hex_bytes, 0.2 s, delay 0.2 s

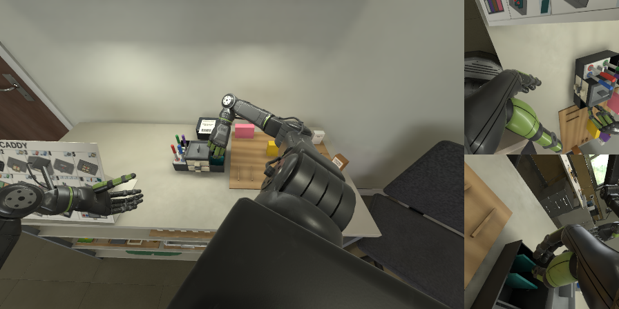R -66 532 496, -36 93 -6, -8 -9 -99, 10, tips 16 34 124, 24 59 125, 7 60 125, -10 41 63, -22 40 57. L -299 438 274, 83 20 52, 28 -96 -8, 96, tips 15 12 123, 21 -106 124, 4 -106 125, -13 -107 122, -28 -104 102. Base. Head -58 47. Camera 620, 0 73 68, 100 0 0

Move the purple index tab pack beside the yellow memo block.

7F98057F1800800800E3F8008008008008008008008008008008008008008008007FC803800800800800000800800800800800800800800800800800800800800800800800800800800
